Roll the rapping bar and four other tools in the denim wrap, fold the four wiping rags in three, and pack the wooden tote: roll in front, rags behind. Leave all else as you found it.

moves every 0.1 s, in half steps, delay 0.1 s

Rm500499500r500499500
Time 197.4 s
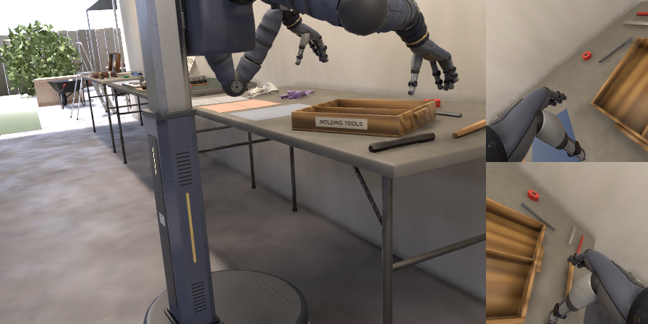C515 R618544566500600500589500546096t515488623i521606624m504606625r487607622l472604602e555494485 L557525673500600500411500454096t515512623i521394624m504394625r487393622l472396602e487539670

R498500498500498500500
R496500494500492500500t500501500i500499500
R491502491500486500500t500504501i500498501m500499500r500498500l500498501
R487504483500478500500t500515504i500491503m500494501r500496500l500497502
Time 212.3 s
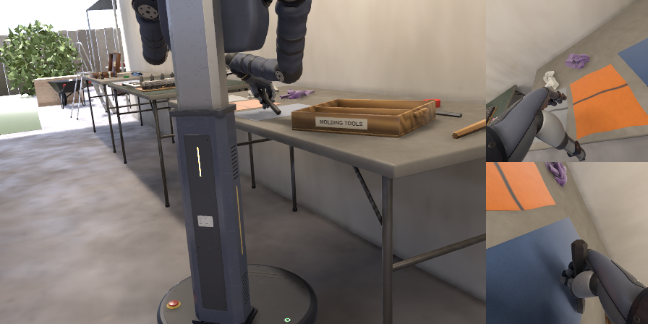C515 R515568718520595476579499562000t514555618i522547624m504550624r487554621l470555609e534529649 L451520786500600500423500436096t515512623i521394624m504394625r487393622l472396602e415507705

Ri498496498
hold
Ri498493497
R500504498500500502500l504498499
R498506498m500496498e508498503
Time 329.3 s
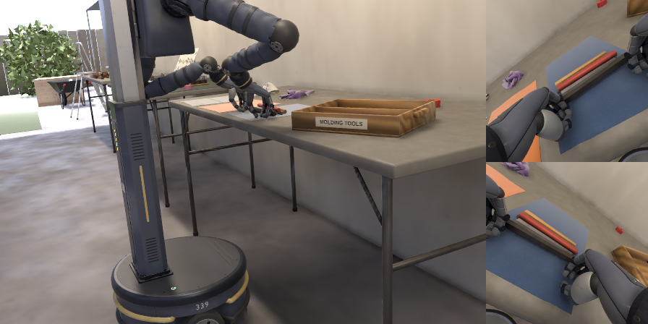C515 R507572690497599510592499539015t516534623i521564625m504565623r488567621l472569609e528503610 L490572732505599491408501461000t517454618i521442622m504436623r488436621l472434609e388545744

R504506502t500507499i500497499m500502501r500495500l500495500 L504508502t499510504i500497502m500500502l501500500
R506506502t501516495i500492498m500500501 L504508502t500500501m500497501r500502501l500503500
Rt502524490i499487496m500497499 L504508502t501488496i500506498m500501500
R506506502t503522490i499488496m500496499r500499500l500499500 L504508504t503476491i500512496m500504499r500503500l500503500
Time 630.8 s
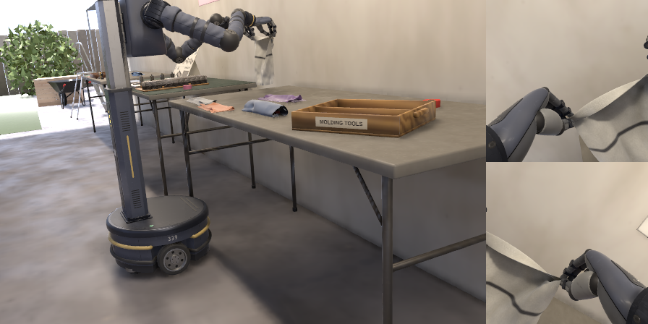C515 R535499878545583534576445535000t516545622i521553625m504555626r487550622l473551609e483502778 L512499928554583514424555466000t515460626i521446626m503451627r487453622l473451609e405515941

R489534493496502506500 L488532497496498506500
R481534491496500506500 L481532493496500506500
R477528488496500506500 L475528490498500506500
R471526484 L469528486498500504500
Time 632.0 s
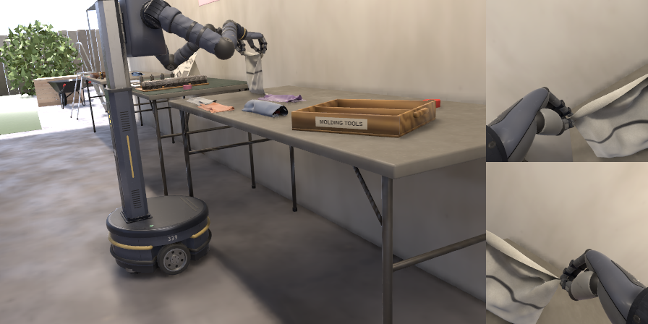C515 R519519870534590527582458538000t516545622i521553624m504555625r487550622l473551609e477510770 L496519921542590508417542462000t515460626i521447626m503451627r487453622l473451609e392525940

R469534486497500508500 L467536484497500508500
R469534486497500508500 L467536484497500510500
R469534486495500508500 L469532486497500508500
R473530486497500508500 L473528486497500508500
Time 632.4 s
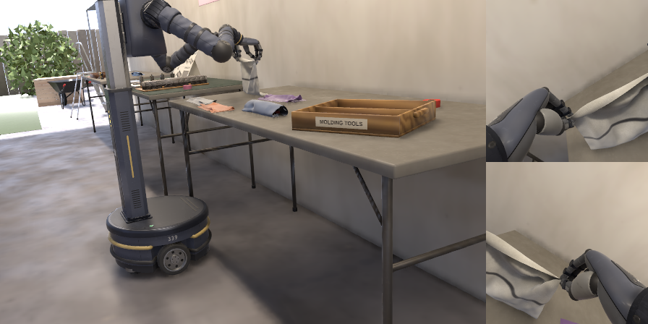C515 R512527867529593525585464539000t516545622i521553624m504555625r487550622l473551609e474513767 L489527918537593506415536461000t515460626i521447626m503451627r487453622l473451609e387527940

R479522489496500506500 L479524491496500506500
R487514493498500504500e500498494 L486516495498500504500
L494506498
L498502498
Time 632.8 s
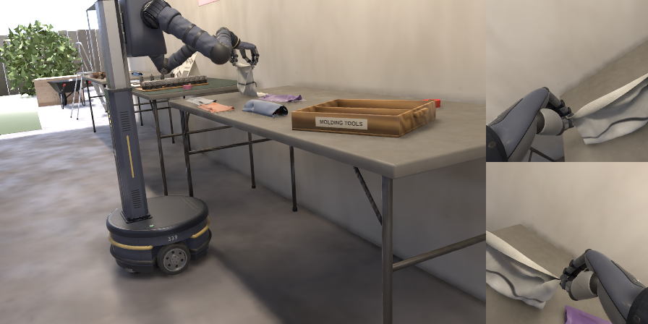C515 R507532865524594522586468540000t516545622i521553624m504555625r487550622l473551609e472514765 L484532916533594504414531461000t515460626i521447626m503451627r487453622l473451609e383529939

R500500500
hold
hold
hold
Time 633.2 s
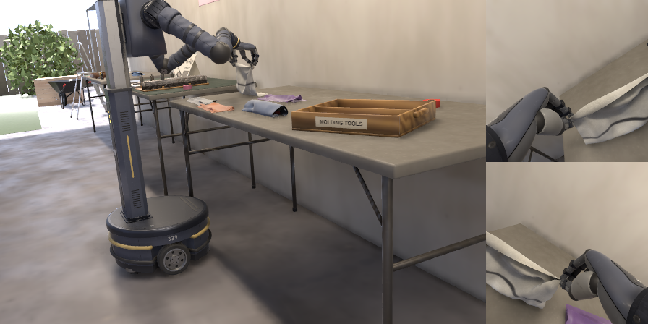C515 R507532865524594523586469539000t516545622i521553624m504555625r487550622l473551609e473514765 L484532915532595504414531461000t515460626i521447626m503451627r487453622l473451609e383529939

hold
hold
R498502498 L498502500
R494506496498500502500 L494506498498500502500
R494512496 L494512498
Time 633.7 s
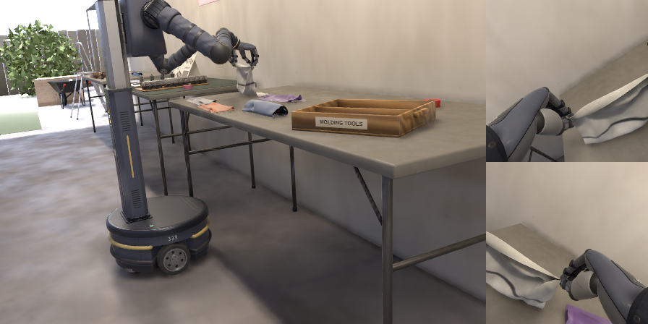C515 R507532865524594523586469539000t516545622i521553624m504555625r487550622l473551609e473514765 L484532915532595504414531461000t515460626i521447626m503451627r487453622l473451609e383529939

R496516498498500504500 L498518500498500504500
R506522500496500506500 L508522503496500506500
R514524505496500506500 L519522507496500506500
R523524508496500506500 L525524510497500508500
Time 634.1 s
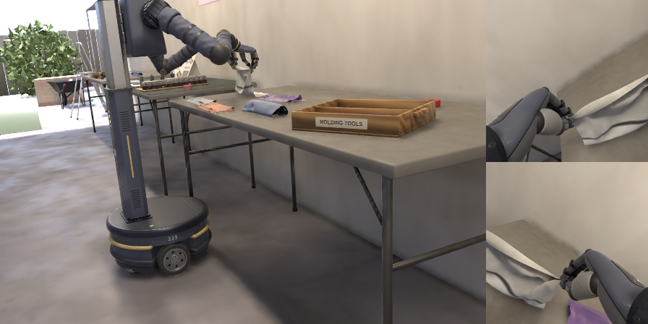C515 R507536864520596520587473540000t516545622i521553624m504555625r487550622l473551609e472515765 L485536915529596502413527460000t515460626i521447626m503451627r487453622l473451609e383530939

R525526510497500508500 L527526512497500508500
R527526510497500508500 L527524512496500506500
R527526510496500506500 L527524512496500506500
R529524512496500506500 L527526514497500508500
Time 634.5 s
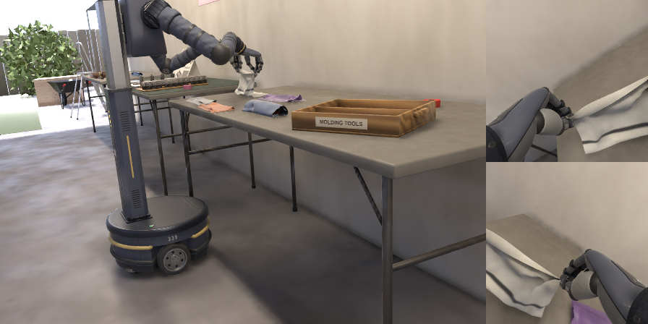C515 R512542867515597518589479541000t516545622i521553624m504555625r487550622l473551609e473515768 L490542918524597499411521459000t515460626i521447626m503451627r487453622l473451609e386529938

R529524512496500506500 L527526514496500506500
R529524514496502506500 L527524514498500506500
R529526514496502506500 L527524514498500506500
R529526514498500506500 L527524514498500506500
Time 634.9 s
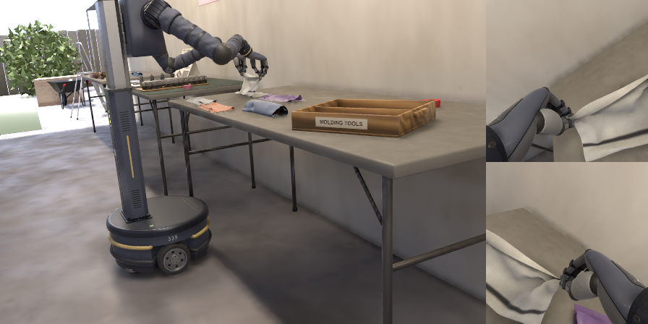C515 R518547869510598515590485541000t516545622i521553624m504555625r487550622l473551609e474515772 L496548921518598497410515459000t515460626i521447626m503451627r487453622l473451609e391528936

R529526514498500506500 L527526514496500506500
R531526512498500504500e508494522 L527526512496500504500
R529524512496500504500 L527526512498500504500
R527522510496500504500 L525526512498500504500
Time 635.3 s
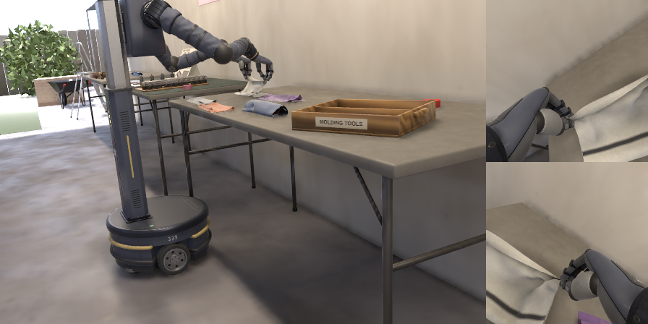C515 R524553872506599514590489541000t516545622i521553624m504555625r487550622l473551609e475515777 L502553923514599495410511459000t515460626i521447626m503451627r487453622l473451609e396527935

R523520510498500504500 L523522512498500504500
R517516507 L519512509498500504500
R510510505500500502500 L510508505
hold
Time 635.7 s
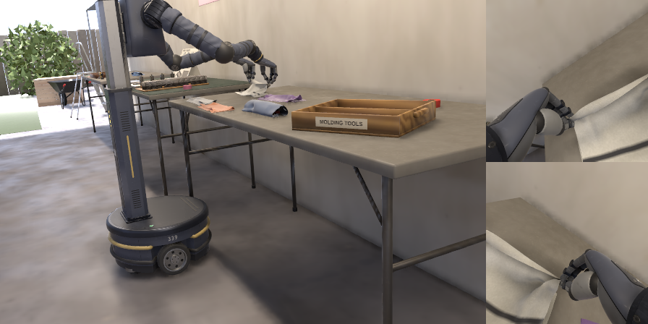C515 R529557874503599512591492542000t516545622i521553624m504555625r487550622l473551609e476514782 L506557925510599493409507459000t515460626i521447626m503451627r487453622l473451609e400526933

L502500500
hold
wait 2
R502500500
R504500502 L502500502
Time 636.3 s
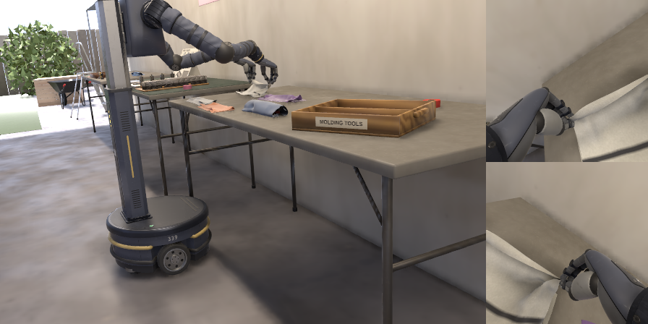C515 R529558874502599512591493542000t516545622i521553625m504555625r487550622l473551609e476514783 L507558925511599494409507459000t515460626i521447626m503451627r487453622l473451609e401525933

R508500503 L508502505
R515502507498500502500 L517502509498500502500
R517504509 L521502511
R510502505500500498500 L515504509500500500500e510490503
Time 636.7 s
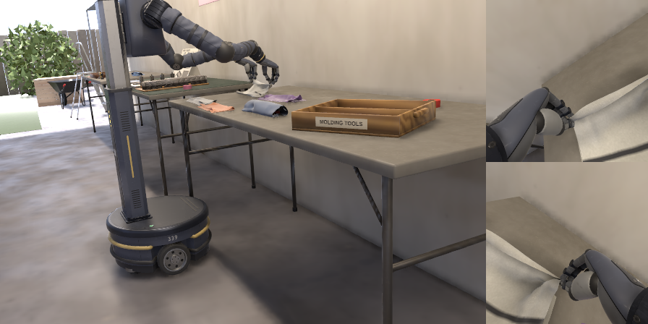C515 R531558875501599512591494542000t516545622i521553625m504555625r487550622l473551609e476514784 L509558926510599493409506459000t515460626i521447626m503451627r487453622l473451609e402525932

R498502498502500494500 L504504504502498496500
R483502489503500492500 L488502497504498494500
R475504486505500490500 L475502492505500492500
R471506486505500490500 L471504488505500490500
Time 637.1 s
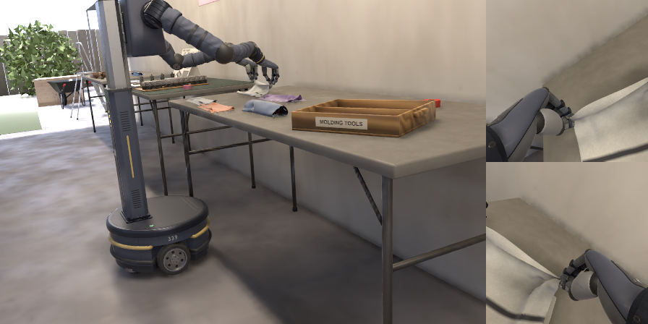C515 R530558875506599514590489542000t516545622i521553624m504555625r487550622l473551609e476515783 L509559927513599494410509458000t515460626i521447626m503451627r487453622l473451609e402524933

R471508488505500490500 L471508486505500488500
R473512488505500488500 L471510488505500488500
R473518488505500488500 L473514488505500488500
R473520488505500488500e480516473 L475516488505500488500
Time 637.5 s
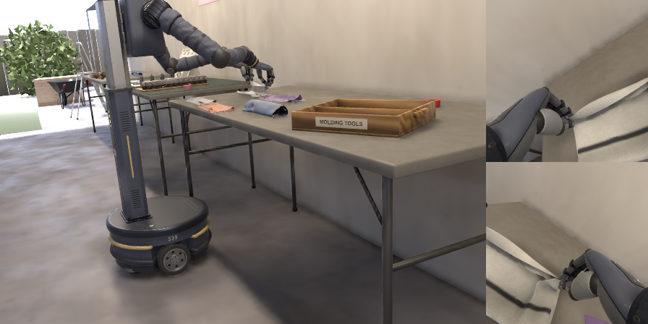C515 R525561872514597517589480541000t516545622i521553624m504555625r487550622l473551609e472519777 L503560924522598498411519459000t515461626i521447626m503451627r487453622l473451609e394529933

R475520486505500488500 L475518488505500488500
R477520488505500490500 L475520488507500487500
R475520490505500490500 L475520490507500487500
R477518490505502488500 L477520492505500488500
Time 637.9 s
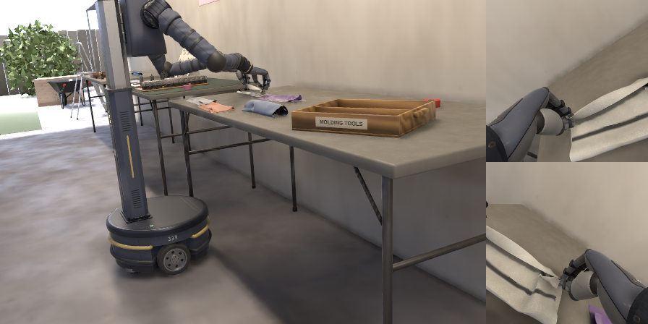C515 R519565870522595521587471540000t516545622i521553624m504555625r487550622l473551609e467523772 L498564922531595503413529460000t515461626i521447626m503451627r487453622l473451609e385534932

R479516491505500490500 L481518491505500490500
R481516491505500490500 L483516491505500490500
R483514491503500490500 L485514491503500490500
R485510493502500494500 L488510495504500494500
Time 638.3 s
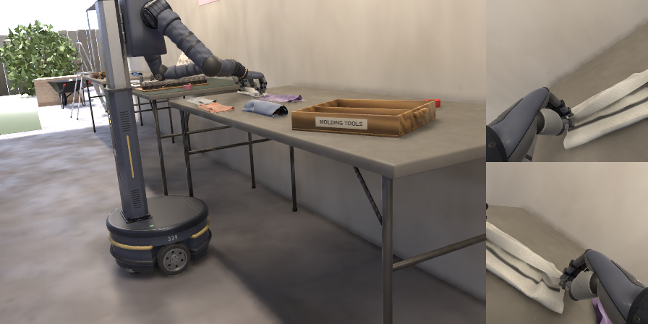C515 R515568868530592525584462538000t516545622i521553624m504554625r487550622l473551609e462527768 L495568920538592506416538461000t515461626i521447626m503451627r487453622l473451609e378537929

R490508497502500496500 L492506497502500496500
R496506498
hold
L500500500
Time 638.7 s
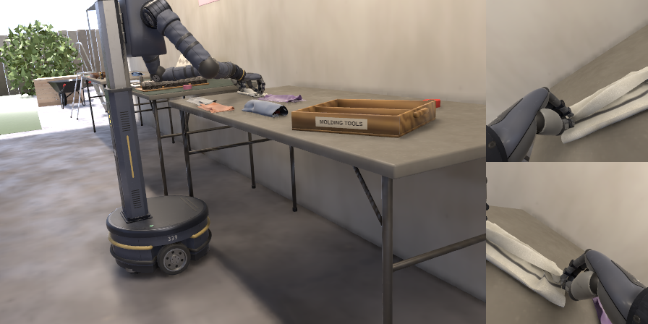C515 R514569868533591526583459538000t516545622i521553624m504554625r487550622l473551609e459529767 L493569919541591507417540462000t515461626i521447626m503451627r487453622l473451609e375539927

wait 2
R496502498 L496500500
R494500496 L494498498
R488498495 L488494495
R483494493 L483492491
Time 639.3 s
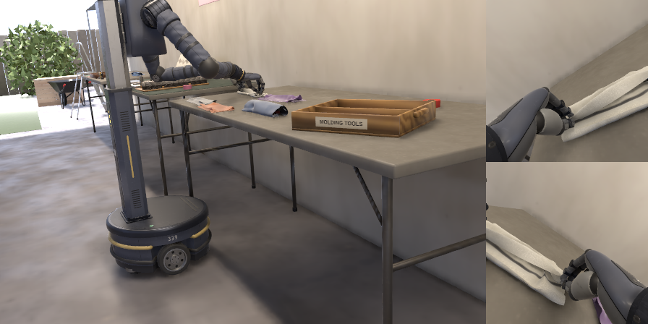C515 R513568867533591526583459538000t516545622i521553624m504555625r487550622l473551609e459529766 L492569919541591507417540462000t515461626i521447626m503451627r487453622l473451609e374539927

R479492489 L481492491
R477494488 L479496491e482500507
R477498488e497498484 L479500491
R481500491 L479502491
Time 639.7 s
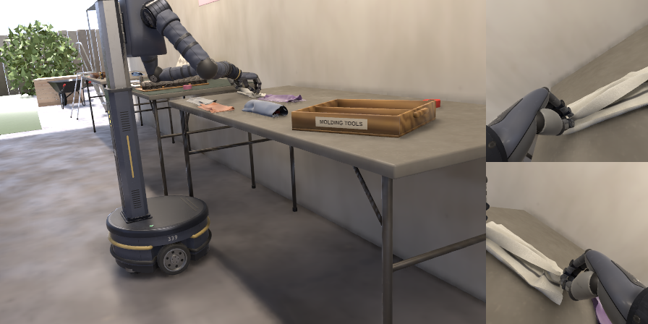C515 R508567865533591526583459538000t516545622i521553625m504555625r487550622l473551609e457529764 L488567917541591507417540462000t515461626i521447626m503451627r487453622l473451609e371539928

R486502495 L483502493
R490502495 L490502495
hold
hold
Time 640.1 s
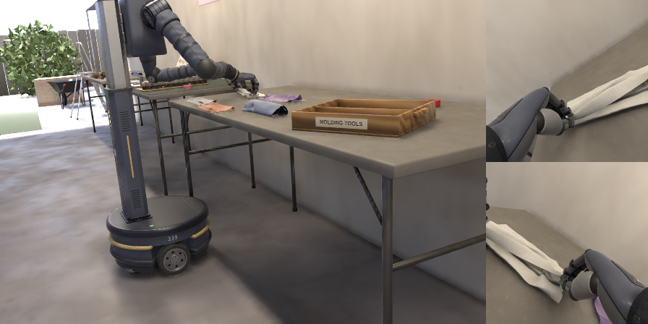C515 R506568864533591526583459538000t516545622i521553625m504555625r487550622l473551609e456529762 L485568916541591507417540462000t515461626i521447626m503451627r487453622l473451609e368540928

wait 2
R504494502 L504494502
R510488505 L508486505
R521476511500500502500 L519474509
R529468514498500504500 L527464512500500502500
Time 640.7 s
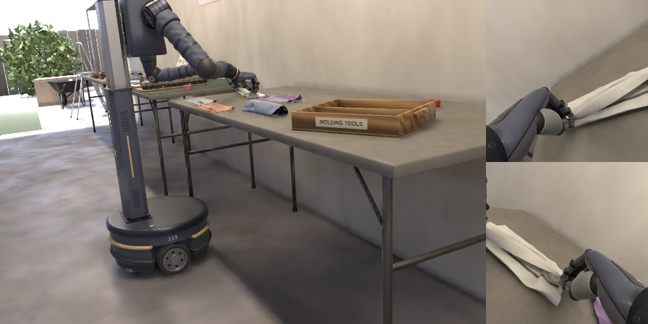C515 R507566864533591526583459538000t516545622i521553625m504555625r487550622l473551609e457529762 L486566916541591507417540462000t515461626i521447626m503451627r487453622l473451609e369540928

R537464517 L531456514500502504500
R539462519498500502500 L531452516
R535454517 L529446516498500502500
R531446516500500502500e531474516 L525438512
